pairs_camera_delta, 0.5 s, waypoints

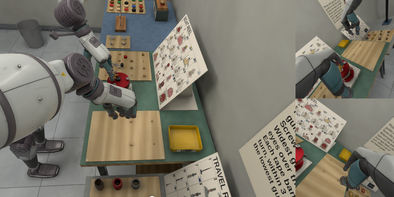R -92 59 662, -8 62 78, 99 0 10, 11, tips 22 36 153, 23 80 155, 9 55 92. L -206 -113 816, -9 62 78, -90 -39 21, 61, tips 21 -3 153, 22 -117 154, 9 -54 93. Base. Camera 728, 8 -62 -78

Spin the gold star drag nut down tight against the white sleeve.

R: position x=+0 y=-1 z=+0 grip=+1 thumb thumb_x=-1 thumb_y=+0 thumb_z=+0 index index_x=+0 index_y=+0 index_z=+0 middle middle_x=+0 middle_y=+1 middle_z=+0 | L: position x=-7 y=-27 z=+21 rotation rx=+0.0 ry=+0.0 rz=+0.2 grip=-3 thumb thumb_x=+0 thumb_y=+0 thumb_z=+0 index index_x=+0 index_y=+7 index_z=+1 middle middle_x=+0 middle_y=+0 middle_z=+0 | base forward=+0 left=+0 turn_left=+0.0
